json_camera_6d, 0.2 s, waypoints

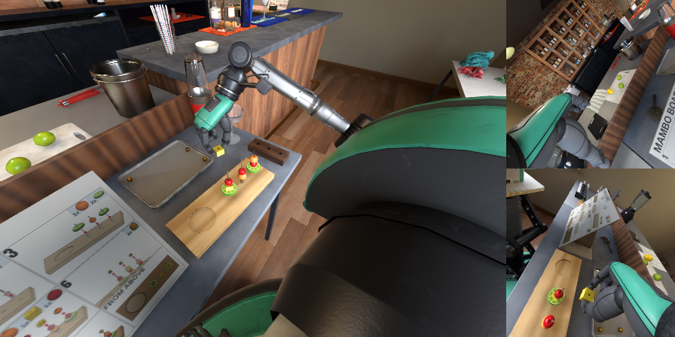R -95 -53 491, 2 71 71, -79 44 -42, 9, tips 15 29 124, 15 62 126, 6 45 65, -10 42 58, -22 41 53. L -516 134 -71, -34 48 81, 40 85 -34, 96, tips 15 12 123, 21 -106 124, 4 -106 125, -13 -107 122, -28 -104 102. Base. Head -43 46. Camera 508, 3 -67 -74
{"right": {"position": [-0.095, -0.053, 0.491], "rotation": [0.607, 0.553, -0.570, -0.794, 0.440, -0.419], "gripper": 0.009, "thumb": [0.015, 0.029, 0.124], "index": [0.015, 0.062, 0.126], "middle": [0.006, 0.045, 0.065], "ring": [-0.010, 0.042, 0.058], "little": [-0.022, 0.041, 0.053]}, "left": {"position": [-0.516, 0.134, -0.071], "rotation": [0.850, -0.210, 0.483, 0.404, 0.849, -0.341], "gripper": 0.096, "thumb": [0.015, 0.012, 0.123], "index": [0.021, -0.106, 0.124], "middle": [0.004, -0.106, 0.125], "ring": [-0.013, -0.107, 0.122], "little": [-0.028, -0.104, 0.102]}, "base": [0.000, 0.000, 0.000], "head": [-0.746, 0.798]}

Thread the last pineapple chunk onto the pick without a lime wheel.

{"right": {"position": [-0.036, -0.061, 0.499], "rotation": [0.479, 0.610, -0.631, -0.878, 0.344, -0.334], "gripper": 0.000, "thumb": [0.016, 0.036, 0.123], "index": [0.016, 0.055, 0.123], "middle": [0.006, 0.045, 0.065], "ring": [-0.010, 0.043, 0.058], "little": [-0.021, 0.041, 0.053]}, "left": {"position": [-0.516, 0.133, -0.071], "rotation": [0.849, -0.207, 0.486, 0.403, 0.848, -0.344], "gripper": 0.096, "thumb": [0.015, 0.012, 0.123], "index": [0.021, -0.106, 0.124], "middle": [0.004, -0.106, 0.125], "ring": [-0.013, -0.107, 0.122], "little": [-0.028, -0.104, 0.102]}, "base": [0.000, 0.001, -0.001], "head": [-0.746, 0.798]}
